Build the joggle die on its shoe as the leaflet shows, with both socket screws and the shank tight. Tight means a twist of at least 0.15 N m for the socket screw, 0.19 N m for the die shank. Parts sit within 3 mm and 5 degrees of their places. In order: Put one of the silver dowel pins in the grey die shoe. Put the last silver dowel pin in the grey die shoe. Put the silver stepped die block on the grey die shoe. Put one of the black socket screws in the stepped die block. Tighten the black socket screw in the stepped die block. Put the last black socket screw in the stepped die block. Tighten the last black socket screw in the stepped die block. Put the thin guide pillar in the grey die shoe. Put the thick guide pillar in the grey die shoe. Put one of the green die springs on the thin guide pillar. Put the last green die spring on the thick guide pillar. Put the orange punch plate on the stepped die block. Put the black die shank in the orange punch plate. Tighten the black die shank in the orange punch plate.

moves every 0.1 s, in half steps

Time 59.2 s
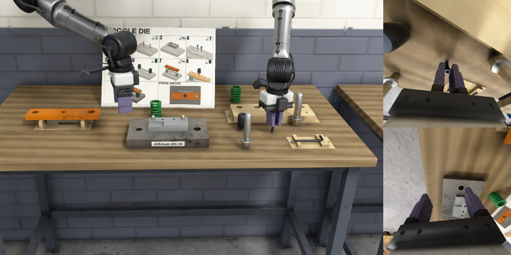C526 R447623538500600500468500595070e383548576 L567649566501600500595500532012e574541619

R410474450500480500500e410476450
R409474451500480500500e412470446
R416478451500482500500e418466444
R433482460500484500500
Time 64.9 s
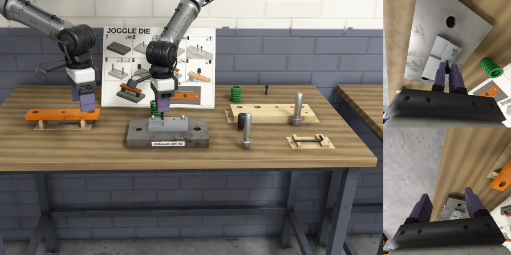C526 R424616525499600501452499588070e358539560 L477636561500600500468500595012e508547624

L500512500
L500510500
L500510500
L500510500
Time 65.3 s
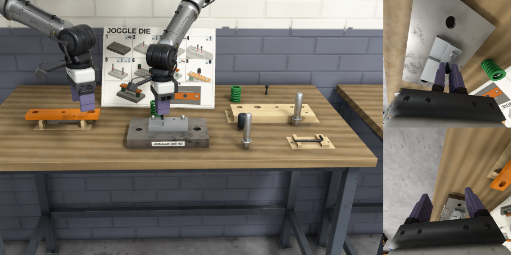C526 R424616525499600501452499588070e358539560 L477638561500600500468500595012e508548623

L500512500
L500512500
L498510501
L498510501
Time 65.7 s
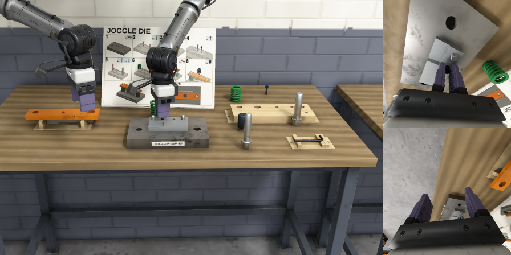C526 R424616525499600501452499588070e358539560 L477641562500600500468500595012e508549621

L498508501
hold
hold
L498500501
hold
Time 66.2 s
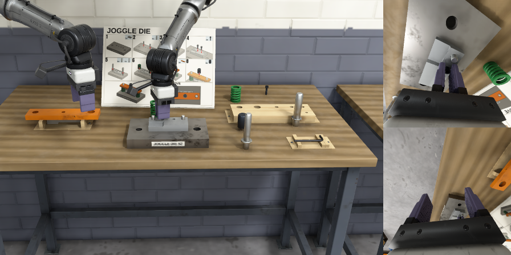C526 R425616525499600501452499588070e358539560 L477642561500600500468500595012e508549621

L498500501500514500500e515508496
L499500498500554500500e546522488
L499500498500590500500e570534477
L498500497500606500500e579536469
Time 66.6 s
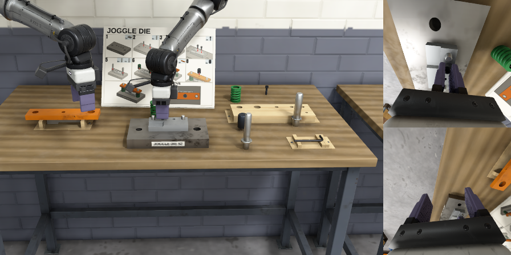C526 R425616525499600501452499588070e358539560 L477642561500600500513500599012e517553619

L498500497500610500500e574534462
L499500498500610500500e571532457
L499500498500610500500e568530454
L499500498500610500500e563528448
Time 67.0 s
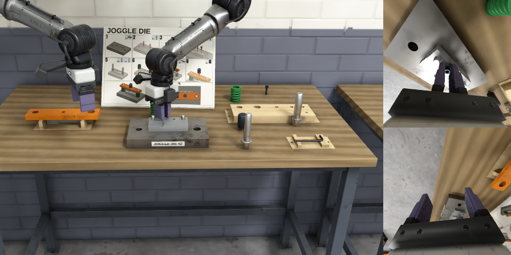C526 R425617525499600501452499588070e358539560 L477642561501600500581499559012e532560610

L499500498500608500500e558524444
L499500498500608500500e554522442
L499500498500610500500e549520439
L499500498500608500500e542518436
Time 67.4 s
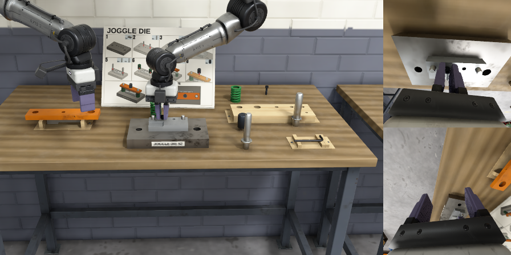C526 R424616525499600501452499588070e358539560 L477642561501600500598499482012e543565597

L499500498500608500500e538514434
L500500500500608500500e534512432
L500500500500608500500e530510430
L500498500500608500500e526510428
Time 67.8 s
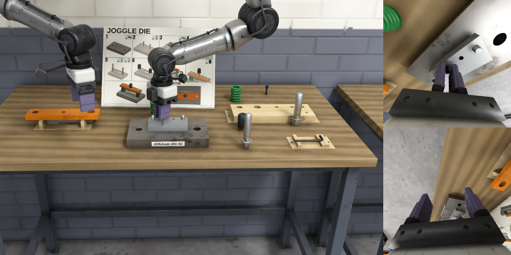C526 R424616525499600501452499588070e358539560 L477642561500600499556499417012e550567583

L499498498500610500500e521508424
L499498498500610500500e514504422
L499498498500610500500e510500420
L500498497500608500500e505498419
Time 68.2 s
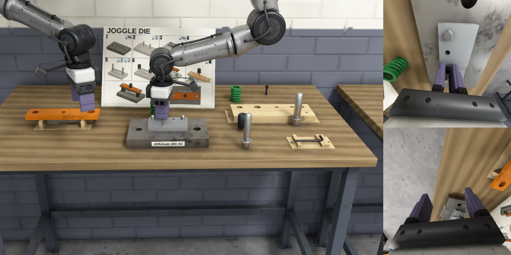C526 R424616525499600501452499588070e358539560 L477642562500600500478500403012e554568567

L500498497500608500500e499498418
L500498497500608500500e493494418
L500498497500608500500e488492417
L500500497500608500500e483490420
